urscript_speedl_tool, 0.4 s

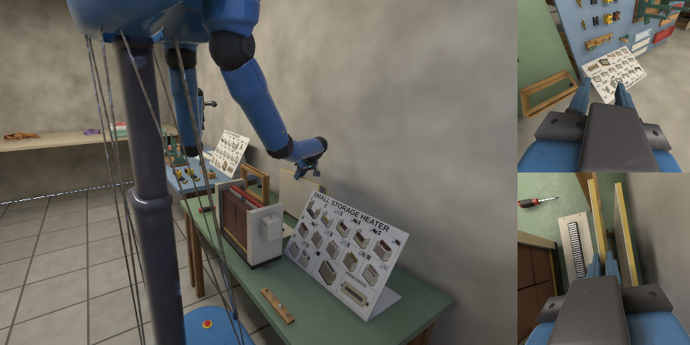R 197 451 1269, -30 82 49, 86 0 52, 12. L -326 241 1560, -5 77 64, -18 -64 75, 46. Base. Camera 708, 0 32 95, 100 0 0

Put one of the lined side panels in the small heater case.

speedl(in_tool([0.045, 0.001, -0.065, 0.00, 0.00, 0.00]), a=5) # right
rq_move(255) # right
speedl(in_tool([0.000, 0.000, 0.000, 0.00, 0.00, 0.00]), a=5) # left
rq_move(129) # left
set_base([0.000, 0.000, 0.000])
